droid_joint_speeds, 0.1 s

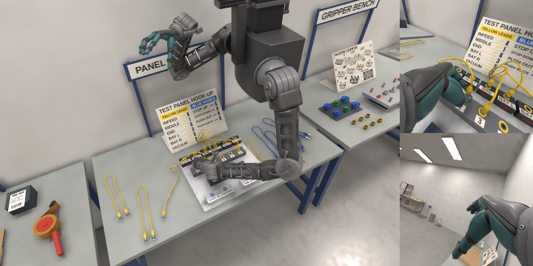R joints 59 12 -35 133 27 -82 47, 439 58 736, 47 60 -65, 63 28 72, 96, tips 15 -12 123, 21 106 124, 4 106 125, -13 107 122. L joints -5 29 -37 93 78 -42 -17, 305 31 82, -43 -57 -70, -82 57 3, 3, tips 15 -34 124, 16 -58 126, 7 -45 63, -10 -43 55. Torso joints 567. Base. Camera 481 895 1109, -14 -72 -68, -96 27 -9

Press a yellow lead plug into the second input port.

[0.00, 0.00, 0.00, 0.00, 0.01, 0.00, -0.01, 0.00, 0.000, 0.000, 0.000, 0.000, 0.000, 0.000, 0.000, 0.000, 0.000, 0.000, 0.000, 0.000, 0.03, -0.07, 0.00, -0.14, 0.10, -0.02, -0.11, 1.00, 0.000, 0.000, 0.000, 0.000, 0.000, 0.000, 0.000, 0.000, 0.000, 0.000, 0.000, 0.000, 0.000, 0.000, 0.000, 0.00]
